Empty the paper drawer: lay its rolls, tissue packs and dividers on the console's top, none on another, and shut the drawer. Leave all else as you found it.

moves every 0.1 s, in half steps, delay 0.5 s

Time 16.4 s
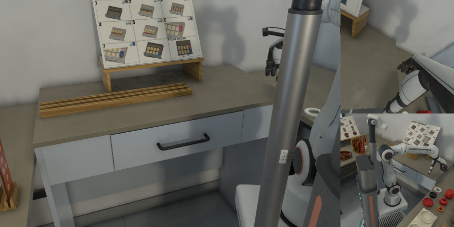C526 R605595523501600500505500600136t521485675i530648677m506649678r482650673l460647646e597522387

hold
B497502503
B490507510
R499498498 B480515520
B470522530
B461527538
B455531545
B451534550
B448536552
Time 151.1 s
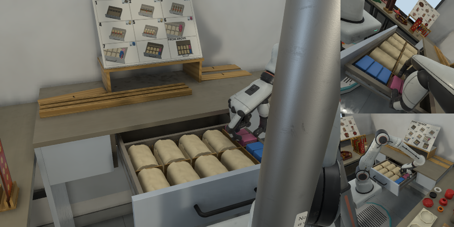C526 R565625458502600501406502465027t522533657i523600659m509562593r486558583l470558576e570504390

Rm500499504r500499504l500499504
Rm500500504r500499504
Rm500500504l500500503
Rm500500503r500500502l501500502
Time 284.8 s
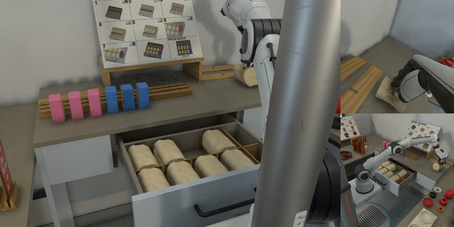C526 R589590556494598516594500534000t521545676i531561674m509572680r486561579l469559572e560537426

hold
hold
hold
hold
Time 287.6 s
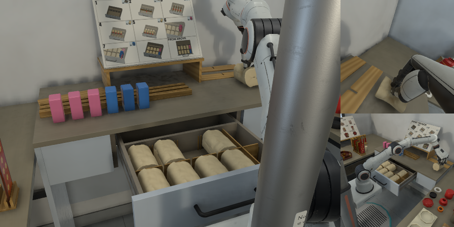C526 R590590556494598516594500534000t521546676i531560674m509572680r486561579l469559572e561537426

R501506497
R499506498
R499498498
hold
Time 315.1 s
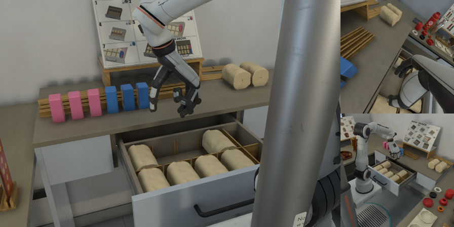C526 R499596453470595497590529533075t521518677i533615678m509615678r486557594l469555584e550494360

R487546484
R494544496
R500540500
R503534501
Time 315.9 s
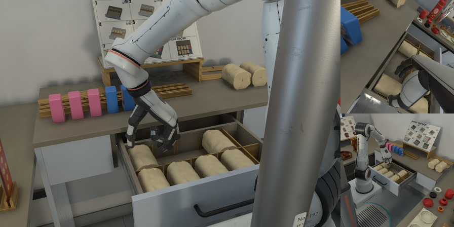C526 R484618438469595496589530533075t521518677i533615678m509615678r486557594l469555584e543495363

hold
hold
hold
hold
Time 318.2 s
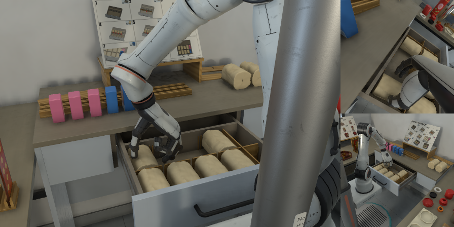C526 R486627439469595495589531533076t521517677i533615678m509615678r486557594l469555584e539497367

R502510499t500502500
R504508499
Rt500503500
hold
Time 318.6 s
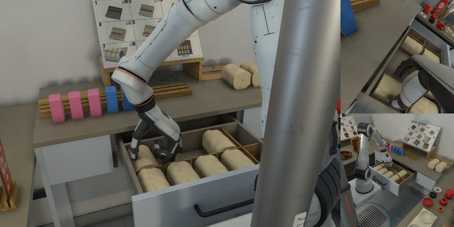C526 R486629439468595495589531533077t521517677i533615678m509615678r486557594l469555584e539497368

R502502499t500504500
hold
Rt500502500i500497500m500496500
Rt500501500i500491500m500495500
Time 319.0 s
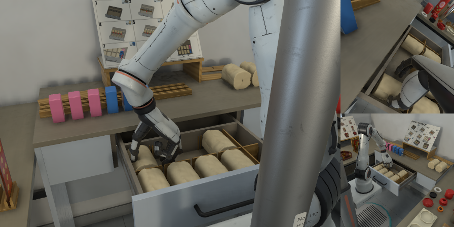C526 R486630439468595495589531533078t521516677i533615678m509615678r486557594l469555584e538497368

R504502499500502496500i500495500m500495500
Rt499501500i500495500m500495500
Rt499502500i500499500m500499500
R502500499t499507500i500498500m500499499r500500498l501500498
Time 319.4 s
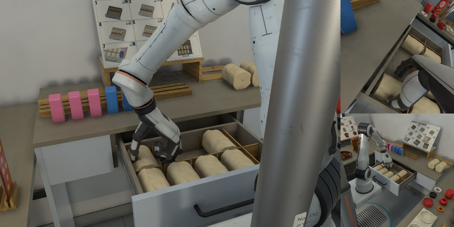C526 R486630439468595495589532533078t522516677i533615678m509615678r486557594l469555584e538497368

Rt499504500i500498500m500497500r499500500l501500500
Rt499509500m500497500r500500501
Rt500504500m500499500r500500501
Rt500508500i500497500m500499500r500501496l500501497
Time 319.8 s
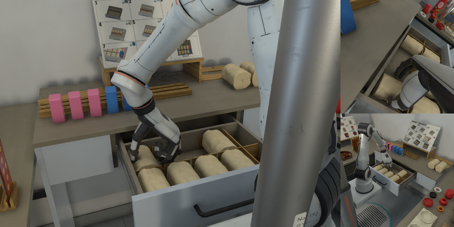C526 R487631439469595496590530532073t522514677i533608678m509609678r486557594l469555584e538498369

Rt500504500i500498500m500498500r500500499l500501500
Rt500501500i500501500m500499500r500500501l500500501
Rt500506500i500499500m500498500r500500501l501499501
Rt500502500i500501500m500501500r500500501l501500501
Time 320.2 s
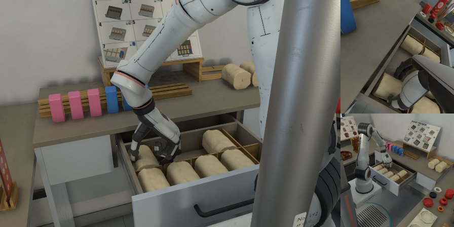C526 R487630439470595496590530532069t522516677i533606678m509606678r486557594l470555584e538498369

Rt500506500i500498500m500499500r500500499l501500500
Rt500508500i500497500m500498500r500500496l500501497
hold
Rt500504500i500499500m500499500r500500502l500500501
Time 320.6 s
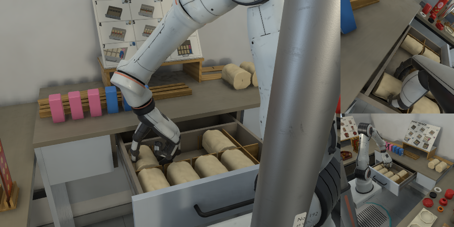C526 R487630439470595496590530532066t522517677i533604678m509604678r486557593l469556584e538498369

Rt500507499i500498499m500498499r500500501l501500501
Rt500504500i500499500m500499500r500500503l501499503
R502502499500500500500t500507499i500498500m500498500r500500499l500500499
Rt500507500i500505501m500504501r500500502l500500501
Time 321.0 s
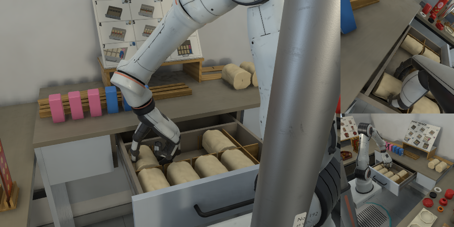C526 R487630439470595496590530532063t522518677i533602678m509603678r486557592l470556583e538498369

Rt500509500l500500501
Rt500504500i500499500m501500500
R500500500t500505499i500495499m500496499r500500499l500500499
R497500499t500506499i500494499m500495499r500500496l501500496
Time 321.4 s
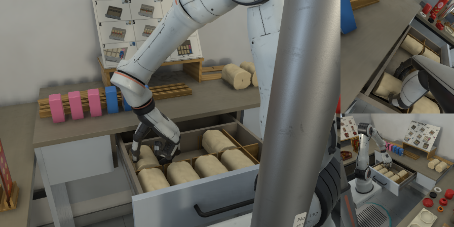C526 R486630439470595496590530532058t522521677i533600677m509601677r486557592l470556583e538498369

R495500498500498500500r500500496
R492500497m500497500r500500496l501501496
R492500497r500500496l501501496
R492502497t501507500r500500496
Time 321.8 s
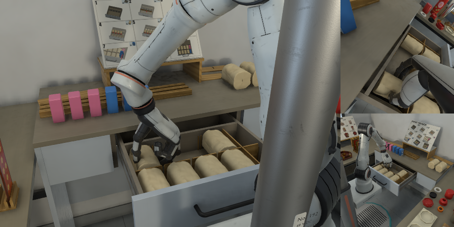C526 R486630439469595495590531532058t521524677i533603678m509604678r486557594l470556584e538498369

Ri500498500r500501496l500501497
Rt500505500
Rr499502499
Rt500504500r499501501l500500501
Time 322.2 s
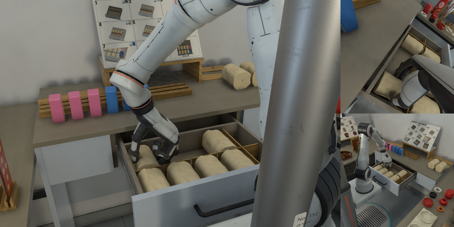C526 R485630438469595495589531533054t521524676i533599678m509601678r486557589l470556580e537498369

Rt500503500r499501502l500499502
Rr500500503l501499503
Rr500500503l501499503
Rt501503500r500499503l501499503
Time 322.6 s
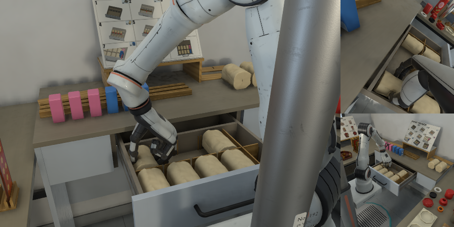C526 R484630438469595495589531533053t521525677i534599678m509600678r486558584l470558576e537498369

R502500499i500499500r500499503
R502498499l500500502
R502496499501500502500
R502494499r500500501
R503490501l501500501
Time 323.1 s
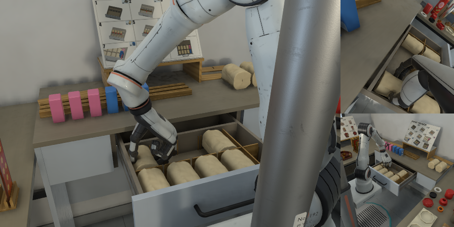C526 R484630438469595495589531533054t521524677i534599678m509600678r486558588l470557579e537498369

R503488501r500500501
R505486502m500498500
R507482502
R507474502
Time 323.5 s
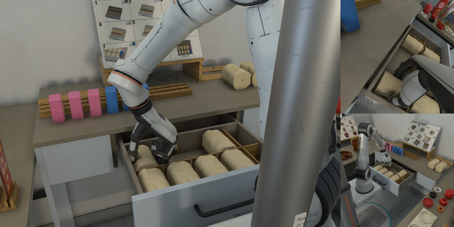C526 R484630438469595495589531533055t521523677i534599678m509600678r486557591l469556582e537498368

R507468502i500498500
R507466502t500503500i500505500m500504500r500500502l500499502
R507470502
R502508499
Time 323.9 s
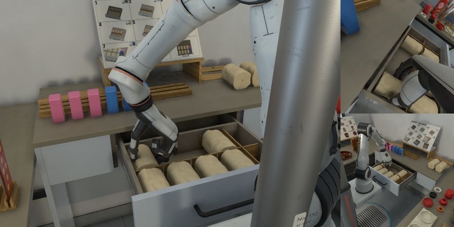C526 R485628438469595496589531533055t521524677i534600678m509601678r486557592l470556583e539497367

R497520499
hold
hold
hold
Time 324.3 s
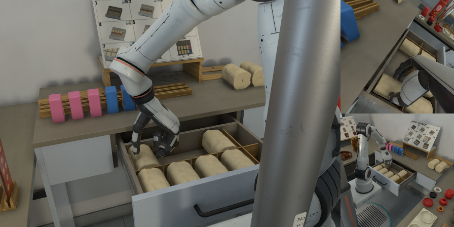C526 R486621439468595496589531533051t522527677i534599678m509600678r486557592l470556583e542496365

R502500499499500503500t499497500i500503500m500503500
R503506501494498507500t499492500i500509500m500509500
R505510502489496511500t500488500i500512500m500513500
R506512504486496514500i500509500
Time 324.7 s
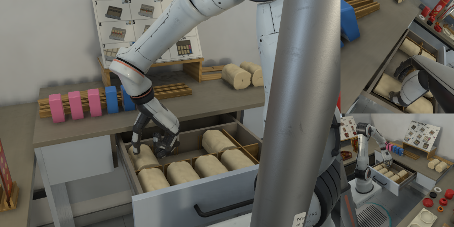C526 R486623439469595495589531533053t522529677i534603678m509603678r486557594l470555585e541496365

R503510503486498514500
R503510503486498514500
R503510503488496513500
R503508503493498509500
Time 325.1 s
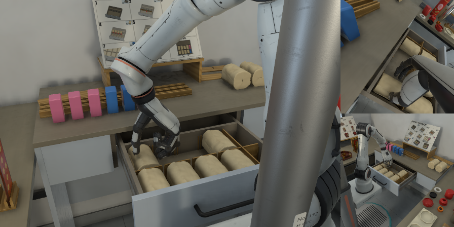C526 R486623439467594494588534533060t521526677i534607678m509607678r486557594l470555585e541496366

R501508502497500503500
R500508500
R501508497
R501510497
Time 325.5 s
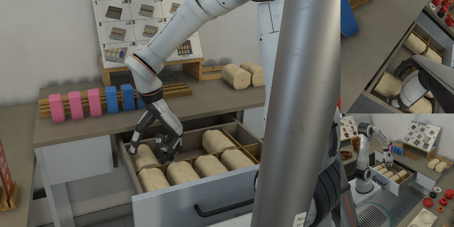C526 R486626439458589483583546531078t522517677i534616678m509617678r486557594l470555585e542496368

R502510499
R502510499
R501510497
R501510497
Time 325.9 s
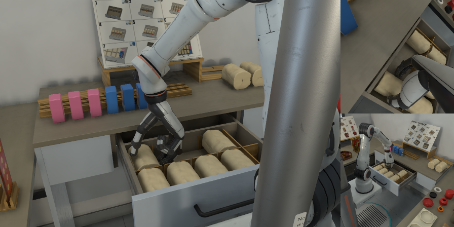C526 R485628439454586479581550530078t522517677i534616678m509617678r486557594l470555585e542497370

R502510499t500500499
hold
hold
Rt500502500
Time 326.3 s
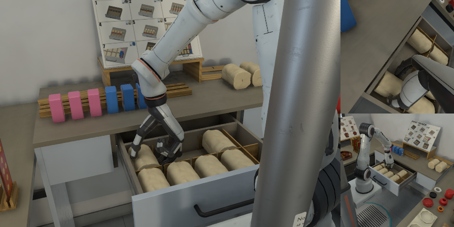C526 R485630439454587479581550530079t522516677i534616678m509617678r486557594l470555585e541497371

hold
Rt500504500i500498500m500497499
R499498498t500509501i500492500m500492500
Rt500513500i500488500m500488500
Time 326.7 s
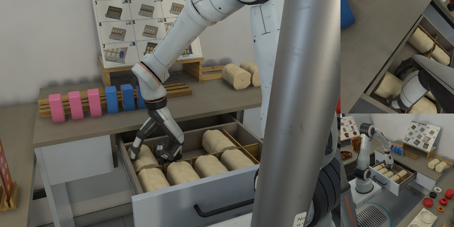C526 R485632439454586479581550530080t521515676i534616678m509617678r486557594l470555585e540498372

R497498499t500512500i500488500m500488500
R497498499t500511500i500495500m500495500
R497498497t500499500i500499500m500499500
R497498499499498498500t500503499i500497499m500497499r500500499l501501499
R499498498t500507499i500494499m500494499r500500496l501501496
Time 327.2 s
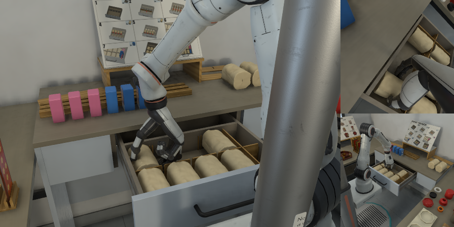C526 R485632439454586479581550530075t521517676i534613678m509613678r486557594l470555585e540498372

R501500497500500500500
Rr500500496l501501496
Rr500500496l501501496
Rt500507499r500500496
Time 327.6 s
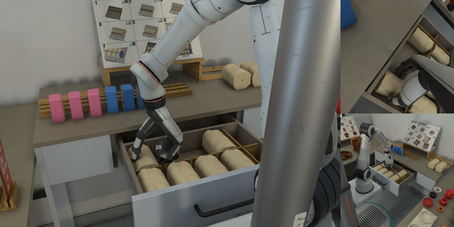C526 R484632439454586479581550530060t521524677i534605678m509606678r486557594l470555585e540498372

Ri499496500m499496499r500501496l500501497
Rr500501496l500501497
hold
Rt500507499m500496499r499502498l500501498
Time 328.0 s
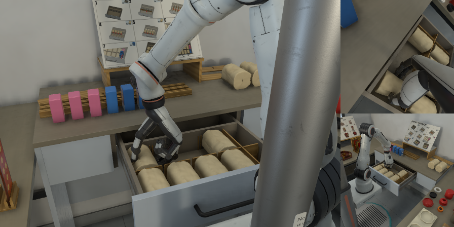C526 R484632438455587479581550530057t521524677i534602678m509602678r486557589l470556580e540498372

Rr499502498
Ri500496499
hold
R500498500
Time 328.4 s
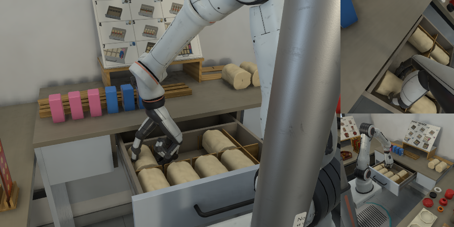C526 R484632438455587479581550530055t522525676i533601678m509602678r486558584l470558576e540498372

hold
hold
R502500499
hold
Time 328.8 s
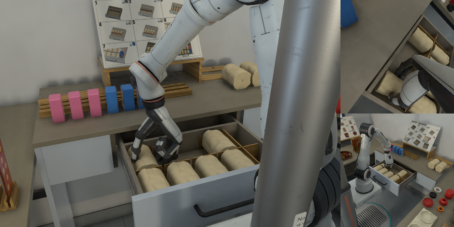C526 R484632438455587479581550530054t522526676i533601678m509602678r486560582l469559574e540498372

hold
hold
hold
hold
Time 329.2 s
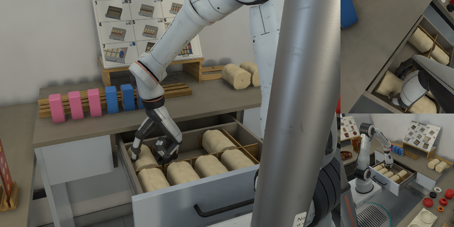C526 R484632438455587479581550530054t522526676i533600678m509601678r486560581l469559574e540498372

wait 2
R502496499
R502494499
R504490500
R504486500
R506478500
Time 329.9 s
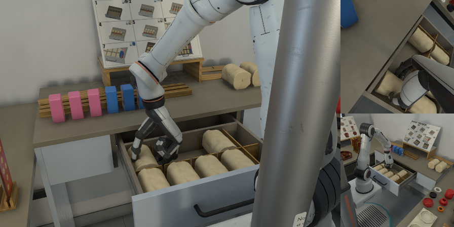C526 R484632438455587479581550530054t521526676i533600678m509601678r486560581l469559574e540498372

R507472502
R509462501
R509454501
R510446503
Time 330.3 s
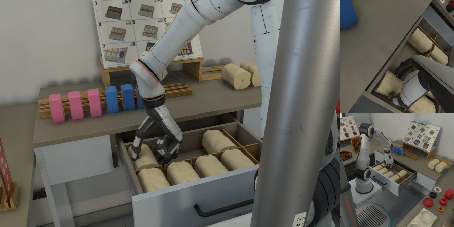C526 R485630439455587479581550530054t521526676i533600678m509601678r486560581l469559574e540498371

R512444504
R516442507
R520442512500500500500
R526440518502502499500
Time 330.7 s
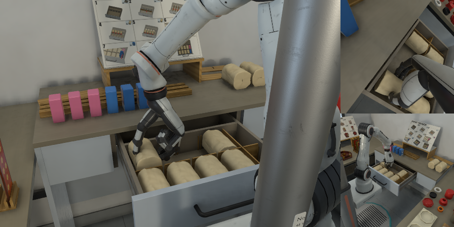C526 R486623439455587479581550530054t521526676i533600678m509601678r486560581l469559574e543496368

R533438519504502499500
R539434523506502500500
R544432525506502500500
R546440529504502499500
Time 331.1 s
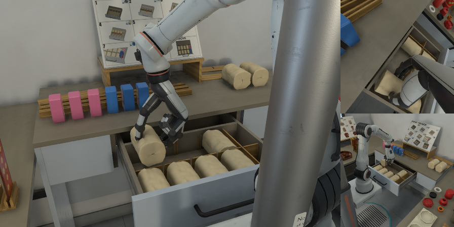C526 R489611440455587480581550530054t521526676i533600678m509601678r486560581l469559574e547495363

R549448537504502499500
R552462550506502498500
R556474560506502498500
R558486570504502499500
